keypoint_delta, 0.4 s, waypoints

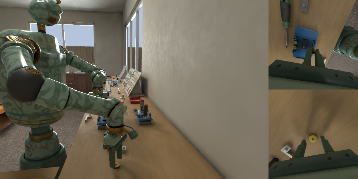R -70 405 583, 0 100 0, -35 0 -94, 50. L -220 334 964, -1 100 0, -99 -1 -16, 12. Base. Camera 1216, 0 20 98, 100 -1 0

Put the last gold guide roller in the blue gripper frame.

R500499500 L502515500513501502489500498 B500500500
